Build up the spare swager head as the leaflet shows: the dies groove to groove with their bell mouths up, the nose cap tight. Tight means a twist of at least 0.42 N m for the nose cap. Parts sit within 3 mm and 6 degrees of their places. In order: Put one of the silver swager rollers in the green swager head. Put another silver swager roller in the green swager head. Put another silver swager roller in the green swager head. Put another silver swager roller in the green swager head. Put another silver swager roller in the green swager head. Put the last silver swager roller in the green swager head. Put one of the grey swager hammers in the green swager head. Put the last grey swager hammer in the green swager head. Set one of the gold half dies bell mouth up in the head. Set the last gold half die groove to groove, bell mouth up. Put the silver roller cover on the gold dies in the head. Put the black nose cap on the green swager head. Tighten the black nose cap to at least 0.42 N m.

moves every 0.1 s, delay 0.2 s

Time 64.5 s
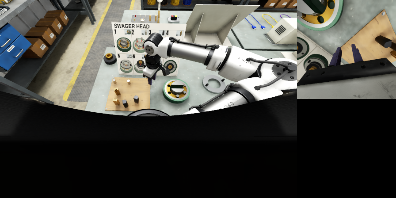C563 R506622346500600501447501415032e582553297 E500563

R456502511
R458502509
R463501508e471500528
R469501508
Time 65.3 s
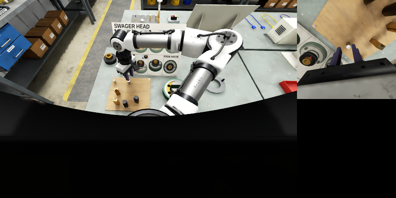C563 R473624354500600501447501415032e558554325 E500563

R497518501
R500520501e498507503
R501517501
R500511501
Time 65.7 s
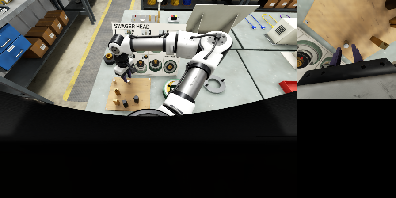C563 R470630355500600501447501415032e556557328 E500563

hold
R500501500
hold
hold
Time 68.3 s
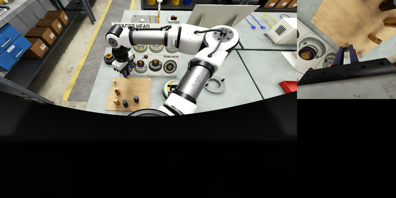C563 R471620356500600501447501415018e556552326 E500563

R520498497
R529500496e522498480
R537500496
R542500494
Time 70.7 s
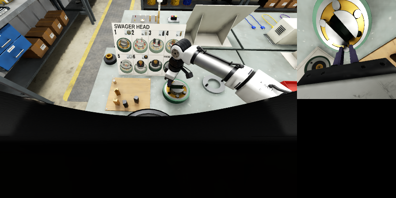C563 R537628347500600501447501415018e591561274 E500563

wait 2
R499500500
R498501499
R499502499
R500504500
R500506500
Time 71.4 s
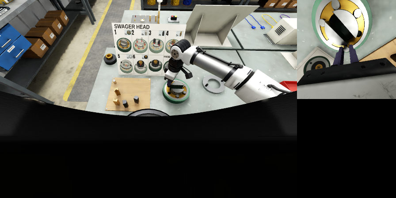C563 R536629347500600501447501415018e591561274 E500563

R499507500
R499507500
R500507500
R500506500500500500500
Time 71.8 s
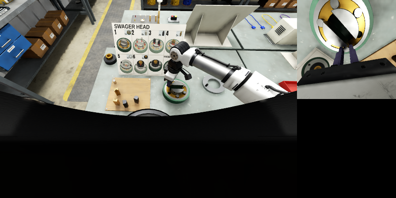C563 R536631347500600501447501415018e591563275 E500563

R500504500
hold
hold
hold
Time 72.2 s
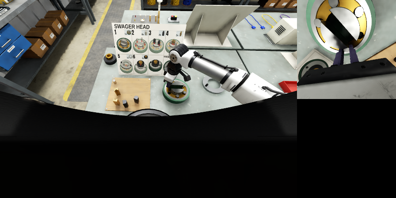C563 R536634347500600501447501415018e591564275 E500563

R500500500500500500514
hold
hold
hold
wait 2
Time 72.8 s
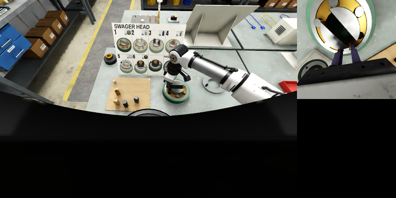C563 R536634347500600501447501415031e591564275 E500563

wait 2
R500494500
R500487499
R500478499e498486497
R499472500
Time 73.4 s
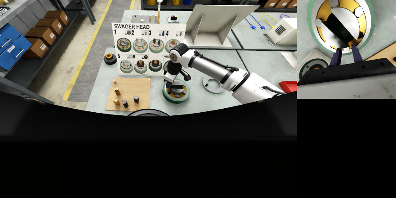C563 R536632347500600501447501415032e591564275 E500563

R496473500
R493478501
R489483502
R485486502500501500500
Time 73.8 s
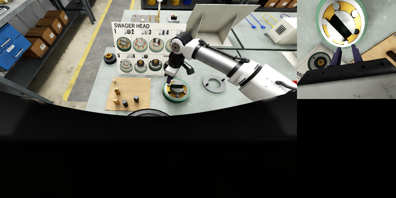C563 R535620346500600501447501415032e590557274 E500563

R478487503e494488516
R471488504500501500500
R463487504
R459486504500501500500e485487531
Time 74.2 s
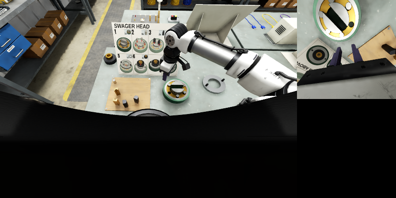C563 R527614348501600501446502416032e589554279 E500563

R458484505
R458483505500501501500
R459485505500502501500e479486530
R461487504
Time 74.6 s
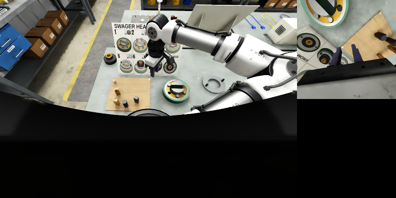C563 R509608350501600502445502417032e582548292 E500563

R468489504500501500500e482499527
R476491503e487510524
R484494502
R489496501
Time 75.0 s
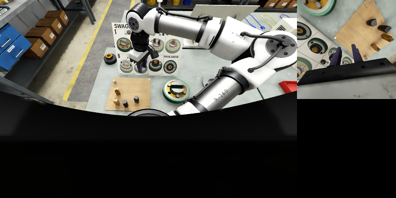C563 R494602352501600501443502418032e574544305 E500563

hold
hold
hold
R500500500
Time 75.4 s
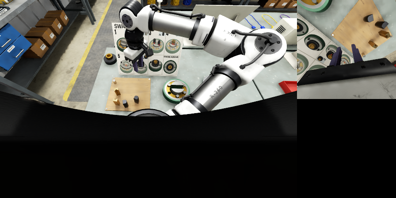C563 R490601352501600501443501418032e571546310 E500563

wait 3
R497502500500498500500
R494504501500496500500
R488506501500492500500
R483508501500488500500
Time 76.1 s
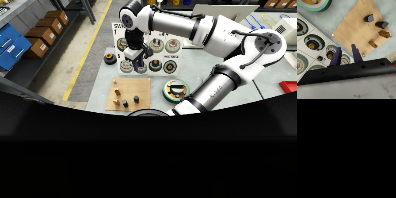C563 R490601352500600501444501417032e570546310 E500563

R480511502500486500500
R479512502500485500500
R479512502500484500500
R479511503500484500500
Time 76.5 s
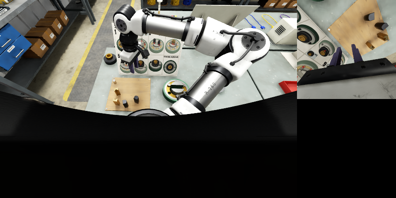C563 R483605353500600501458501409032e566549316 E500563

R479511503500485500500e484505515
R479511503500485500500
R479511503500485500500
R478511502500485500500
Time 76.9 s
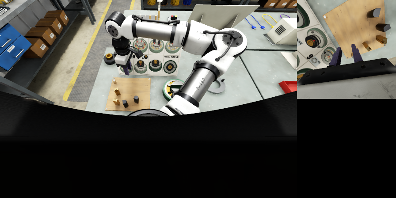C563 R474610353500600501480501402032e559552323 E500563

R478511502500484500500
R478511502500484501500e483506513
R478512502500485501500
R478512502501485500500
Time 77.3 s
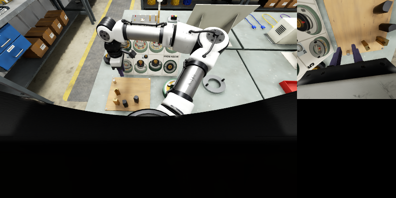C563 R464614354500600501504501400032e552555330 E500563

R478512502501485500500
R479510503500485500500
R482509502500486500500
R484509502500488500500
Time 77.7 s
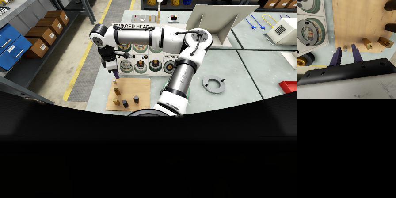C563 R455620355500600501526501404032e543559336 E500563

R488508501500492501500
R491508501500495501500
R495511501501496500500e495502502
R497515500
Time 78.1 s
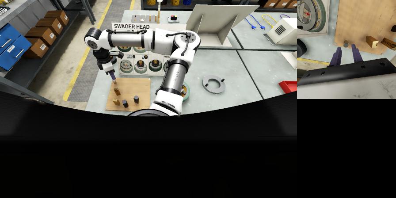C563 R448624356499600501543501410032e537562339 E500563

R498519499500499500500
R498521499
R500517500
R500510500
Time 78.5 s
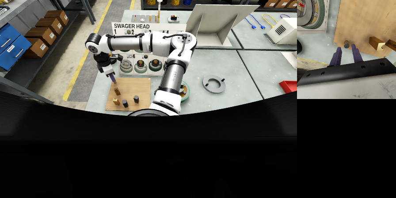C563 R446630356499600501546501411032e535565340 E500563

R501505500
hold
R500500500
hold
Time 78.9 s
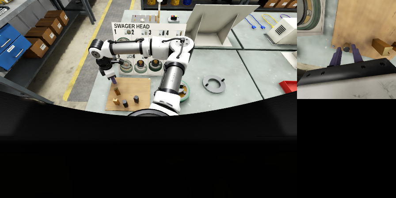C563 R446635356499600501546501411032e535568340 E500563

hold
hold
R500500500500500500494
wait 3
R500500500500500500494
hold
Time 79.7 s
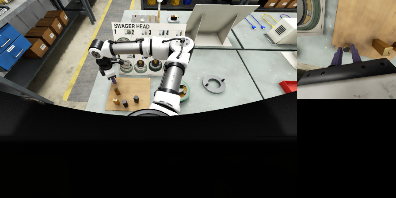C563 R446635356499600501546501411026e535568340 E500563

R500500500500500500494
hold
hold
hold
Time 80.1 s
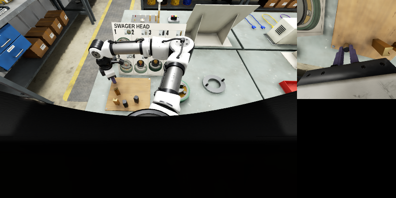C563 R446635356499600501546501411018e535568340 E500563

R500500500500500500494
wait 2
R500495500
R500488500e500491499
R500478500
R500471500
R500473500
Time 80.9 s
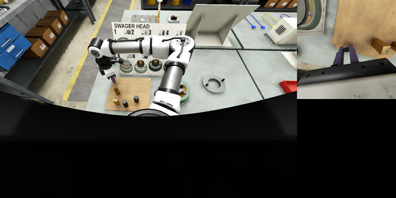C563 R446632356499600501546501411017e535566340 E500563

R501479499
R504485498e504490497
R508490497
R513494496
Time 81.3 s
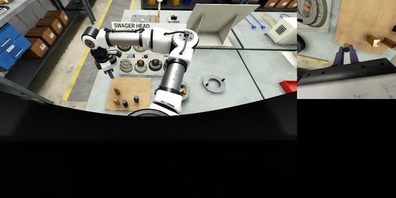C563 R446621356499600501546501411017e536561339 E500563

R518497495
R526499494
R533499492e531498484
R538499490
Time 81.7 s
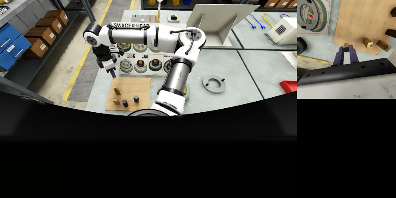C563 R451618354499600501546501411017e541559337 E500563

R541498490
R542499490e537500473
R542500489
R542501488
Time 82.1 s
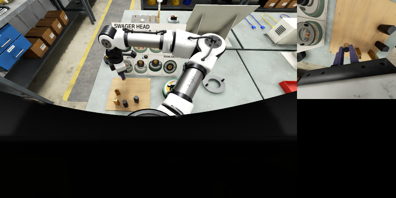C563 R467618350499600501546502411017e556560328 E500563

R542501489e533503466
R542500489
R543499489
R544500490e528503458
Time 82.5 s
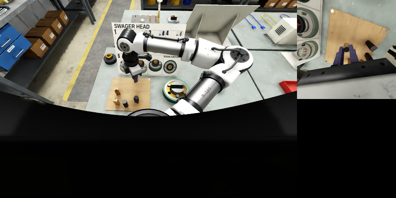C563 R485619345499600501546502411017e571561314 E500563

R544500490
R543500490
R542499490e519504456
R542499490
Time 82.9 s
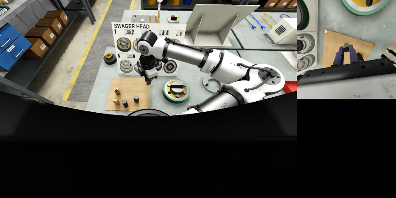C563 R504618341499600501546501411017e584563296 E500563

R540499490
R537500491e509503461
R532501492
R524501493
